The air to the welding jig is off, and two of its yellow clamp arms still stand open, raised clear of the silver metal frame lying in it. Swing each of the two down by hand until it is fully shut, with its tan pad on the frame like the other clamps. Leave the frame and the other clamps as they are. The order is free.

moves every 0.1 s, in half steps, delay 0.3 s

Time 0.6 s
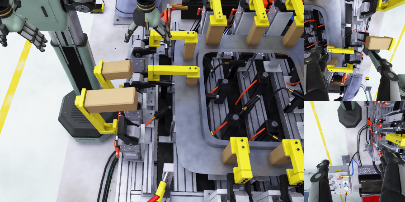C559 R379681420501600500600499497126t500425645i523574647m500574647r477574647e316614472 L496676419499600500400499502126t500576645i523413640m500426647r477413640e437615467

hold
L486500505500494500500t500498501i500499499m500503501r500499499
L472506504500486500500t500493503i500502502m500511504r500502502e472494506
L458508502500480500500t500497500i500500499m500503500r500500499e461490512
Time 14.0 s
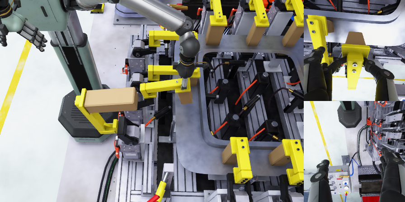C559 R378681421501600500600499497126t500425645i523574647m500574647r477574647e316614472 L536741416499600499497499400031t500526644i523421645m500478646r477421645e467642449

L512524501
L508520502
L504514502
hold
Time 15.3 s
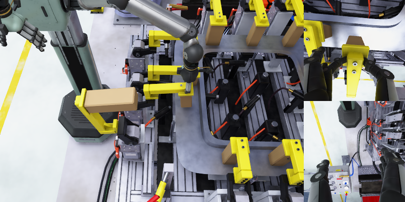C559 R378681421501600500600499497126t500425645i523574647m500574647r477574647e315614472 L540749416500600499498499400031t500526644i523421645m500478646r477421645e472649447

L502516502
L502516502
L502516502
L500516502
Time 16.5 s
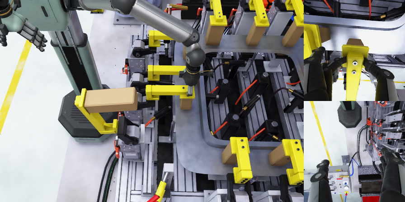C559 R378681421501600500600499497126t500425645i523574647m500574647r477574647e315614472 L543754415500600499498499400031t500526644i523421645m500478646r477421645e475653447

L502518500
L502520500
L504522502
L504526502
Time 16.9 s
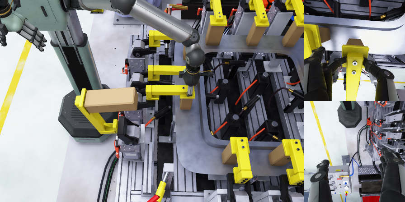C559 R378681421501600500600499497126t500425645i523574647m500574647r477574647e316614472 L543754415500600499498499400031t500526644i523421645m500477646r477421645e475654447

L500502500500500500500
hold
hold
hold
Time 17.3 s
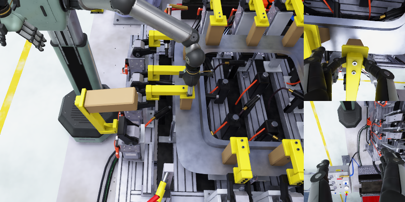C559 R378681421501600500600499497126t500425645i523574647m500574647r477574647e316614472 L543754415500600499498499400031t500525644i523421645m500477646r477421645e476655447

hold
hold
L498506502
L498510502
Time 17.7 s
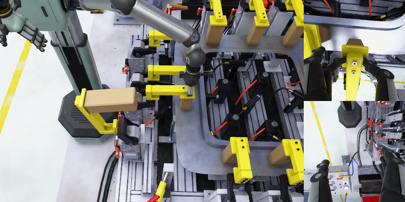C559 R378681421501600500600499497126t500425645i523574647m500574647r477574647e316614472 L543754415500600500498500400031t500525644i523421645m500477646r477421645e475654447

L498516502
L498522502
L498526502
L498530502
hold
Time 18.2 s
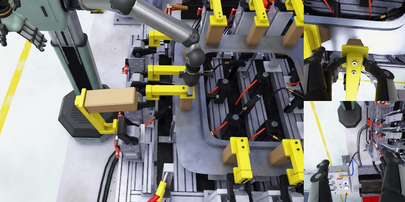C559 R378681421501600500600499497126t500425645i523574647m500574647r477574647e316614472 L543755415500600499498499400031t500525644i523421645m500477646r477421645e475654447

L498532502
L498534502
L498534504
hold
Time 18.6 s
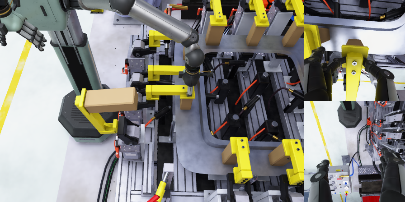C559 R378681421501600500600499497126t500425645i523574647m500574647r477574647e316614472 L543755415501600499497499400031t500525643i523421645m500476645r477421645e475655446

hold
L498536504
L500538504
L500540504
hold
L500542504
hold
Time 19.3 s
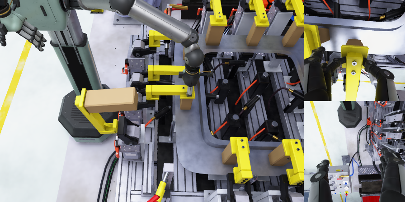C559 R377681421502600500600498497126t500425645i523574647m500574647r477574647e316614472 L543755415502600499497499400031t500524643i523421645m500476645r477421645e475655446

L502544504
hold
hold
hold
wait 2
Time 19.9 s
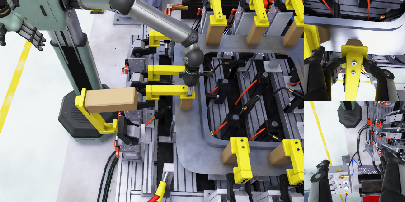C559 R377681421502600500600498497126t500425645i523574647m500574647r477574647e316614472 L543755415502600499497499400031t500524643i523421645m500476645r477421645e476655446

L502546504
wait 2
L502542504
L502532504
L502524504
L502516504
L502510504t500481493m500532487
L502508504t500497499m500506499
L500504504t500501500m500500501
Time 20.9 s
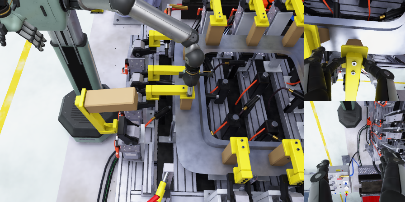C559 R378681421501600500600499497126t500425645i523574647m500574647r477574647e316614472 L543755415501600499497499400031t500524643i523421645m500476645r477421645e476655446

L500502504
Lt500501500m500500501
L500502504m500499500
L500500504t500501500m500498500
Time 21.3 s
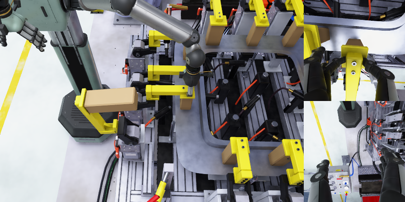C559 R378681420501600500600499497126t500425645i523574647m500574647r477574647e316614472 L543755415500600499497499400033t500526643i523421645m500475645r477421645e475654447

Lt500501500
hold
hold
L496478504t500501499m500498500
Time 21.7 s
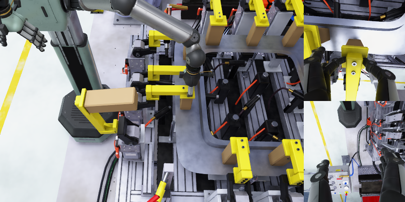C559 R379681420501600500600499497126t500425645i523574647m500574647r477574647e316614472 L544755415500600500497500400036t500527643i523421645m500473645r477421645e475654447

L492458504498500500500t500502499m500497500
L486448503t500502500m500498500
L480444503498500500500i500498499r500498499
L476440505498500498500t500503502i500488493m500498501r500488493
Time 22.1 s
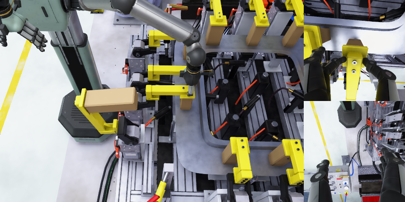C559 R379681420501600500600499497126t500425645i523574647m500574647r477574647e315614472 L544752415500600499498499400039t500528643i523421645m500472645r477421645e475653447

L472440504t500504501i500484491m500497501r500484491
L466440506498500500500t500505501i500484490m500496501r500484490
L462444508t500503501i500486490r500486490
L454444507498500500500t500504501m500497501
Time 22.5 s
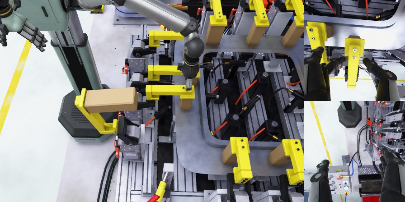C559 R379681421501600500600499497126t500425645i523574647m500574647r477574647e315614472 L540740416501600497498497400043t500531644i523416642m500470646r477416642e470645449

L446444503i500494495m500498500r500494495
L438444503498500500500t500503500i500497497m500497500r500497497
L432444506t500502500m500499500
L430444504498500500500t500503500m500497500
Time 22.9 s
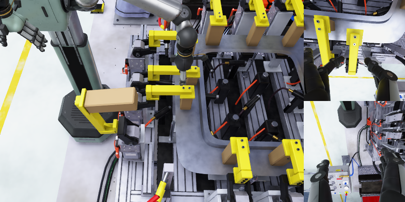C559 R379681420501600500600499497126t500425645i523574647m500574647r477574647e315614472 L530726416501600496498496400051t500535645i523399631m500466647r477399631e458633451

L430444502t500502500m500498500e445462525
L426446502498500502500t500503500i500499500m500497500r500499500e444462529
L422446502t500502500
L420448498498500500500
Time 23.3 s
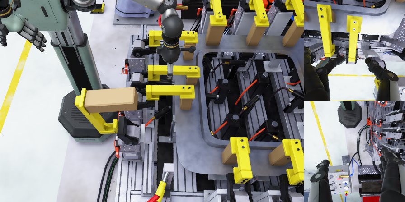C559 R378681420501600500600499497126t500425645i523574647m500574647r477574647e315614472 L517716416502600494498494400055t500537645i523398629m500464647r477398629e447627453

L420454494496500500500
L419458492
L419460492498502500500
L418458495498502500500
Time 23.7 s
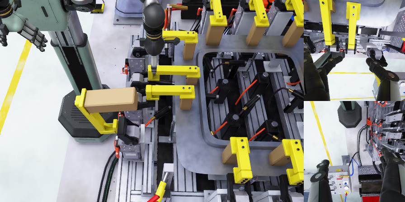C559 R379681421501600500600499497126t500425645i523574647m500574647r477574647e316614472 L500705415502600492498492400059t500539645i523397629m500462647r477397629e432619459

L418456497e445492525
L416456495498500502500e447494523
L413458489496500500500e451494527
L417460487e455500519
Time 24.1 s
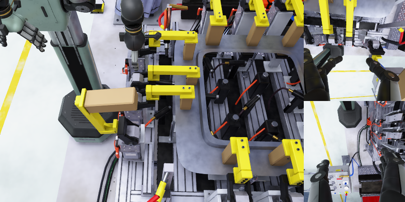C559 R379681420501600500600499497126t500425645i523574647m500574647r477574647e316614472 L483696413502600490497490401060t500539645i523397629m500462647r477397629e418615465

L421464484498500502500e465502512
L425468478498500502500e475498517
L428472474
L428478470498500500500
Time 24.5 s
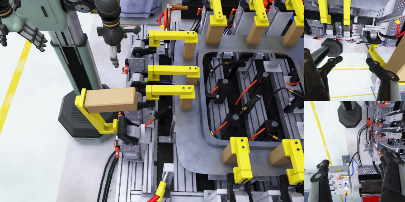C559 R378681420501600500600499497126t500425645i523574647m500574647r477574647e316614472 L463686409502599488497488401060t500539645i523397629m500462647r477397629e404614471

L430482464
L433486454
L439488445498500502500
L453496443e512512463
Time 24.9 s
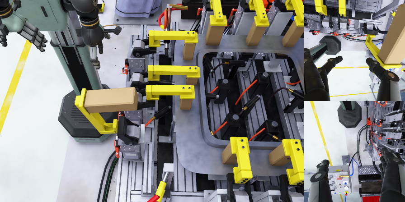C559 R379681421501600500600499497126t500425645i523574647m500574647r477574647e316614472 L448682402502599487498487401060t500539645i523397629m500462647r477397629e399614474

L467502442
L477504439
L483502439
L489504443
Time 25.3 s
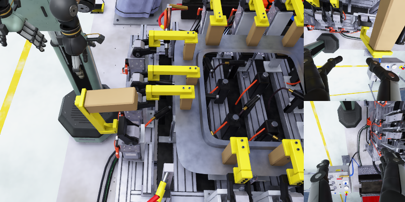C559 R378681420501600500600499497126t500425645i523574647m500574647r477574647e316614472 L438681390502599487498487401060t500539645i523397629m500462647r477397629e401615470

L491506448
L493506452
L496506456
L497504474
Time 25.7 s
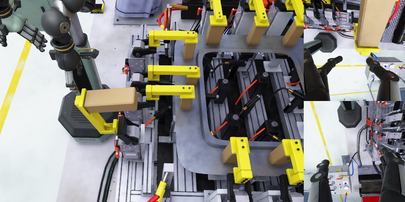C559 R379681420501600500600499497126t500425645i523574647m500574647r477574647e316614472 L435682377502599487498487401060t500539645i523397629m500462647r477397629e408618461

hold
L496496504
hold
hold
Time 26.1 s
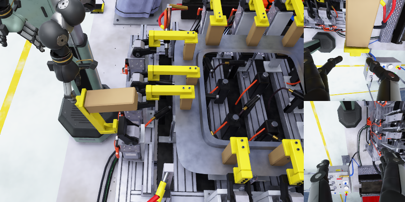C559 R379681420501600500600499497126t500425645i523574647m500574647r477574647e316614472 L435683368501599487498487401060t500539645i523397629m500462647r477397629e414621454

hold
L498506498502500498500
L496512496504500498500
L496516496504500500500
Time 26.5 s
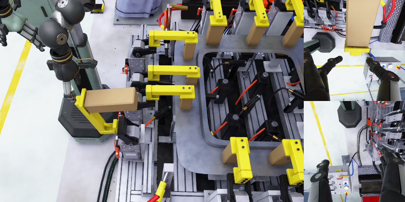C559 R378681421501600500600499497126t500425645i523574647m500574647r477574647e316614473 L435683369501599486498486401060t500539645i523397629m500462647r477397629e414621455

L498520500504500498500
L498522502506500498500
L496522502506500498500t500498500m500502500
L498526502506500498500t500497500m500504500
